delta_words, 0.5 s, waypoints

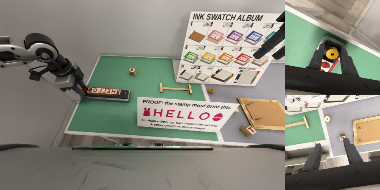R 372 176 246, 0 100 0, 100 0 -3, 47. L -282 371 252, 0 100 0, -18 0 98, 34. Base. Head 0 59. Camera 417, 0 86 52, 100 0 0

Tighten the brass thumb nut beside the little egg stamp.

R right 0 L right 1 near 1 ccw 22 B500500500
